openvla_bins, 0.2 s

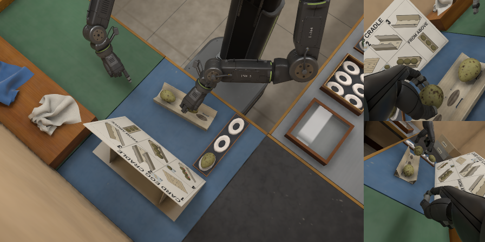R -245 -191 1459, 0 31 95, 59 77 -25, 0, tips 27 66 79, 24 92 102, 5 34 54, -8 32 49, -18 31 46. L 31 -64 1418, -1 31 95, 71 -67 22, 39, tips 12 -11 104, 21 -63 105, 5 -63 105, -9 -36 47, -18 -35 43. Base. Camera 1419, 1 -31 -95

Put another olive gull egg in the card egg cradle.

128 128 128 128 128 128 0 128 128 128 128 128 128 128 128 128 128 128 128 128 128 128 121 122 131 128 123 111 76 128 128 128 128 128 128 128 128 128 128 128 128 128 128 128 128 128 128
